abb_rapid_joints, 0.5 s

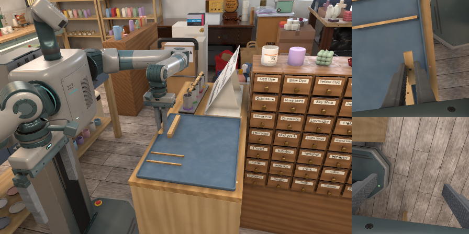R joints 102 93 -68 135 -66 114 -134, 306 -471 238, 0 0 -100, 0 -100 0, 128. L joints 83 31 -81 132 89 -98 6, 426 93 82, 0 -1 -100, -100 8 0, 15. Torso joints 683. Camera 703 -872 715, -18 85 -50, 98 18 -6
T_ROB_R: MoveAbsJ [101.8,93.5,-68.3,134.8,-65.5,113.6,-133.7], vmax, fine, tool0;
T_ROB_R: g_MoveTo 128.0;
T_ROB_L: MoveAbsJ [82.9,30.7,-81.1,132.2,88.6,-97.5,6.3], vmax, fine, tool0;
T_ROB_L: g_MoveTo 15.2;
Set_torso [683.1];

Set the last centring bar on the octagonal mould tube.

T_ROB_R: MoveAbsJ [101.7,93.6,-68.4,134.8,-65.8,113.5,-133.8], vmax, fine, tool0;
T_ROB_L: MoveAbsJ [84.9,51.0,-76.5,132.4,94.2,-99.1,-15.0], vmax, fine, tool0;
T_ROB_L: g_MoveTo 0.2;
Set_torso [684.0];
